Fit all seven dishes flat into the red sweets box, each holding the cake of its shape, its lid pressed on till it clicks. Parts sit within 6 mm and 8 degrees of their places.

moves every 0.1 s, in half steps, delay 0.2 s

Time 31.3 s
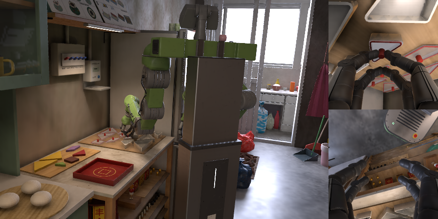C511 R540626682500600500440500420060t518462647i518537647m482537647r482462647e584590625 L441639719485593533410501457005t518507645i518486645m482495645r482504645e475600628

L493448486
L484464475
L463482449
L443494425
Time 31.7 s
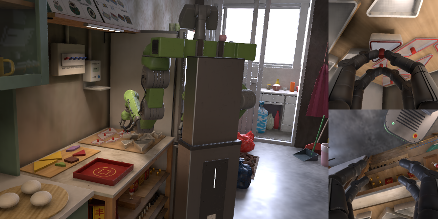C511 R540626682500600500440500420060t518462647i518537647m482537647r482462647e584590624 L440630717485593533409501458005t518507645i518486645m482495645r482504645e475598628

L429498412
L426498404498498501500
L425500403
L426500404498500501500
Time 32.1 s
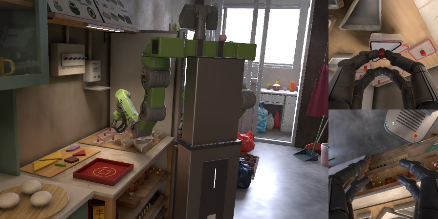C511 R539626682500600500440500420060t518462647i518537647m482537647r482462647e584590624 L427628701485593534410501457005t518507645i518486645m482495645r482504645e472601620

L426500404
L426498404
L428500404
L429498401
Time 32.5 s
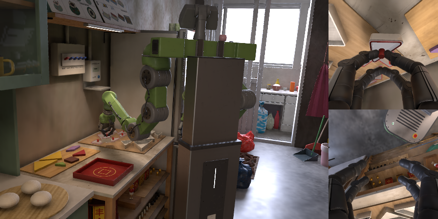C511 R540626682500600500440500420060t518462647i518537647m482537647r482462647e584590624 L413628683485593533410501457005t518507645i518486645m482495645r482504645e470602610

L434500398
L440500396t500472482i500543470r500461469
L445498393
L452498390497498499500
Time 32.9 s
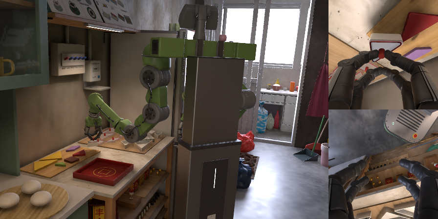C511 R539626682500600500440500420060t518462647i518537647m482537647r482462647e584590624 L396629658485593533410501457005t518507645i518486645m482495645r482504645e466602603

L462500387
L469500384
L486498383496500502500
L508498386
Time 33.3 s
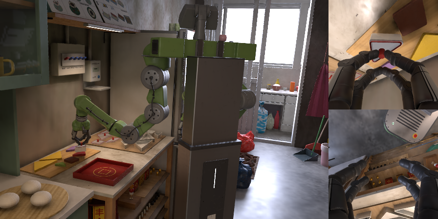C511 R539626682500600500440500420060t518462647i518537647m482537647r482462647e584590625 L385629634486593533410501457005t518507645i518486645m482495645r482504645e463601597

L542498396
L573500412
L596502428
L605504441
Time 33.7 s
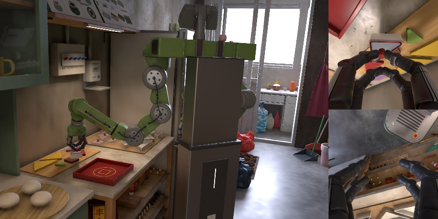C511 R539626682500600500440500420060t518462647i518537647m482537647r482462647e584590625 L390629610484593532410500457005t518507645i518486645m482495645r482504645e468601590

L606506452
L598506460
L570506471498500496500
L541504483
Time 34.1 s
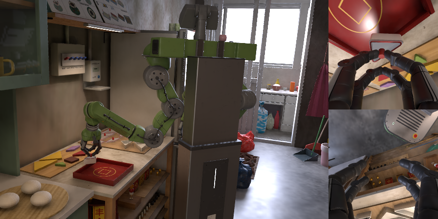C511 R540626682500600500440500420060t518462647i518537647m482537647r482462647e584590625 L409629599484593532410499457005t518507645i518486645m482495645r482504645e489602589

L517502494
hold
L500500500
hold
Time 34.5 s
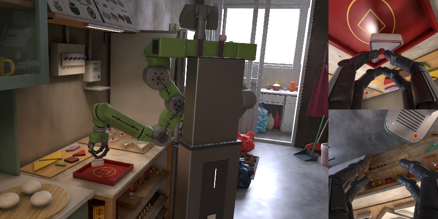C511 R540626682500600500440500420060t518462647i518537647m482537647r482462647e584590625 L419630594485594531410500456005t518507645i518486645m482495645r482504645e498601591

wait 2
L503502501
L503506501503500501500
L500512500
L500518500503498501500
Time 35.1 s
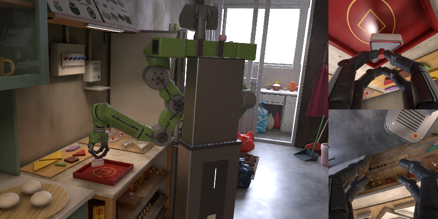C511 R540626682500600500440500420060t518462647i518537647m482537647r482462647e584590625 L419630594485594531410500457005t518507645i518486645m482495645r482504645e498601591

L502522499
L502522499
L502520499
L502518499
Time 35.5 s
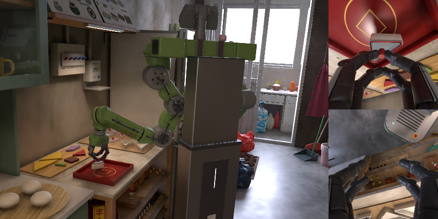C511 R540626682500600500440500420060t518462647i518537647m482537647r482462647e584590625 L419634595484593533410501456005t518507645i518486645m482495645r482504645e499602592

L502516499
L502512499
hold
hold
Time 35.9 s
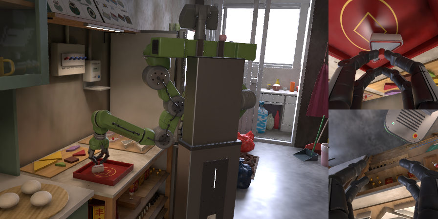C511 R540626682500600500440500420060t518462647i518537647m482537647r482462647e584590625 L419639595484593533410501456005t518507645i518486645m482495645r482504645e500604592

hold
Lt500485493i500525488m500523487r500478487
L500500500t500501500i500501500m500501500r500499500
Li500499500m500499500r500501500
Lt500501500i500499500m500499500r500501500
Lt500501499i500499499m500499499r500501499
L502498499t500502500i500498500m500498500r500502500
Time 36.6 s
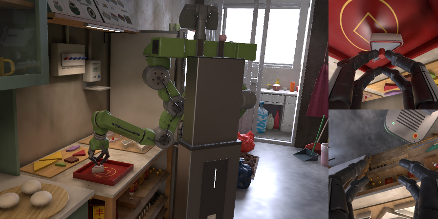C511 R540626682500600500440500420060t518462647i518537647m482537647r482462647e584590625 L420639595484593533410500456008t518509646i518485646m482493646r482505646e500604592

L502490499t500510500i500491500m500490500r500512500
L497478499500502500500t500517501i500485501m500484501r500518501
L487472500498506501500t500519501i500482501m500480501r500522501
L470474501496510500500t500518500i500481500m500479500r500521500
L435484504491520495500t500517500i500482500m500480500r500520500
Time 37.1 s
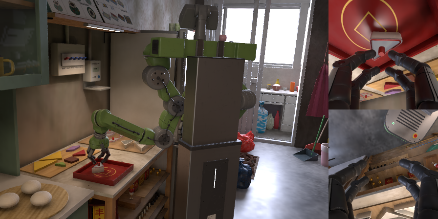C511 R540626682500600500440500420060t518462647i518537647m482537647r482462647e584590625 L419637595484593533410500456027t518519646i518476646m482484646r482515646e499603592

L401494507486532493500t500517500i500481500m500481500r500519500
L382498507484538494500t500514500i500486500m500484500r500516500
L375498508483540497500t500508500i500493500
L374496509482542500500i500499500
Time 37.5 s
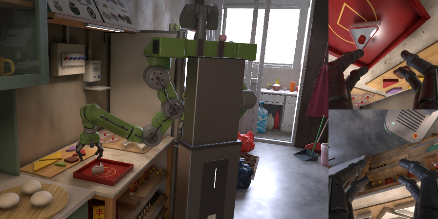C511 R540626682500600500440500420060t518462647i518537647m482537647r482462647e584590625 L409633595490595530406500467067t518539647i518457647m482462647r482537646e482600588

L375496508481542502500i500502500
L377500507480540505500i500503500
L377502507481540507500
L382502507482538509500
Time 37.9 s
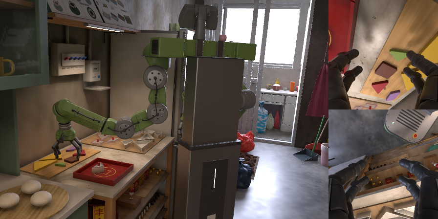C511 R539626682500600500440500420060t518462647i518537647m482537647r482462647e584590624 L379633597502599517400502502087t518550647i518447647m482450647r482550646e452591588

L392502507485536510500
L425500505488526508500
L459498502494514507500
L484498499498506505500
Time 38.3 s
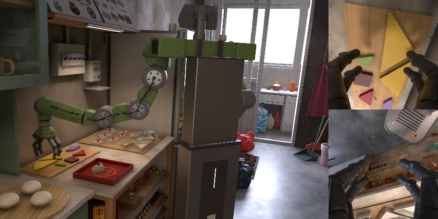C511 R539626682500600500440500420060t518462647i518537647m482537647r482462647e584590624 L356634599503600504404502527085t518550647i518449647m482450647r482550646e428579593

hold
hold
hold
L500510500
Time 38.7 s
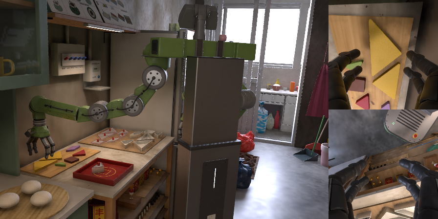C511 R539626682500600500440500420060t518462647i518537647m482537647r482462647e584590624 L347635599501600500407501537084t518550647i518449647m482450647r482550646e424575594

L501524502501500502500
L503542501
L504554500
L503546501
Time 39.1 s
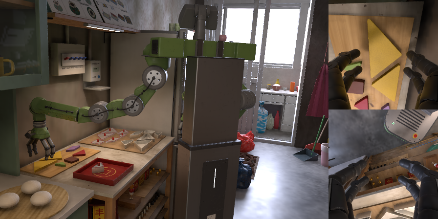C511 R539626682500600500440500420060t518462647i518537647m482537647r482462647e584590624 L347636599501600500407501537084t518550647i518449647m482450647r482550646e424576594

L502528499499500503500
L504512498
hold
hold
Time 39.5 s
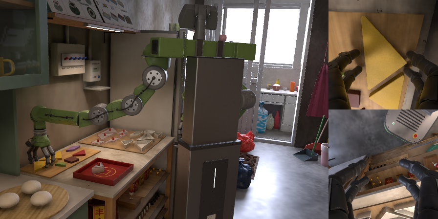C511 R539626682500600500440500420060t518462647i518537647m482537647r482462647e584590624 L347647599500600500407500537084t518550647i518449647m482450647r482550646e424579594

hold
hold
L503498501
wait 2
Lm500501500
hold
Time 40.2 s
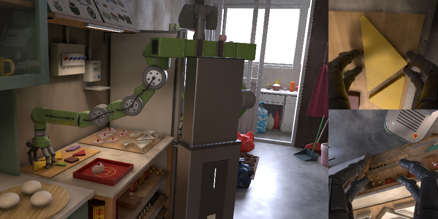C511 R539626682500600500440500420060t518462647i518537647m482537647r482462647e584590624 L347648600500600500407500537084t518550647i518449647m482450647r482550646e424580594

Lt500498500i500502500m500502500r500497500
Lt500492500i500508500m500508500r500491500
Lt500489500i500512500m500512500r500487500
Lt500490500i500512500m500512500r500488500
Li500505500m500505500r500495500
Lt500499500m500503500r500497500
Lt500495499i500510499m500510499r500491499
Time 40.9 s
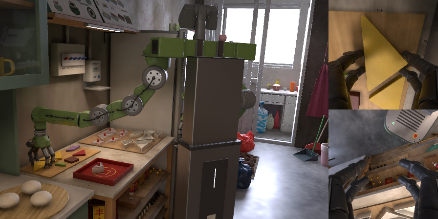C511 R539626682500600500440500420060t518462647i518537647m482537647r482462647e584590624 L347648600500600500407500537066t518541647i518458647m482458647r482540646e424580594

Lt500490499i500517498m500517498r500484498
Lt500489498i500519497m500518497r500482497
L502488499i500517497
L504476500
L512456507m500516498
L526444518
